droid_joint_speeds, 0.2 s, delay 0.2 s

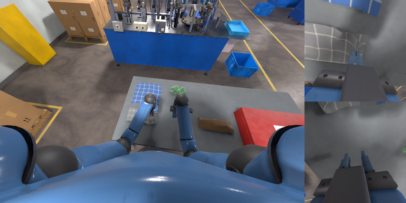R joints -8 1 116 -1 -112 -75, 437 -172 892, 8 -1 -100, 99 -13 8, 36. L joints -28 12 94 3 -104 22, 453 -1 850, -1 -6 -100, -13 -99 6, 2. Torso joints 705. Base. Head 0 58. Camera 99 0 1616, 53 0 -85, 0 -100 0

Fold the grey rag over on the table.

[0.00, 0.00, 0.00, 0.00, 0.00, 0.00, 0.61, 0.12, -0.03, 0.14, 0.11, -0.07, -0.07, 1.00, 0.000, 0.000, 0.000, 0.00, 0.00, 0.00]
